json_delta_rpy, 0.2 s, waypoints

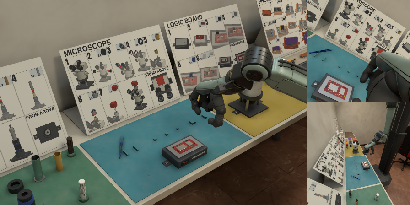R 421 188 144, 2 10 -99, 98 -19 0, 23, tips 22 27 128, 23 86 130, 8 53 89, -14 48 80. Camera -154 936 790, 62 -58 -53, -68 -74 1

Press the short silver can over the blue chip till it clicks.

{"done": true}
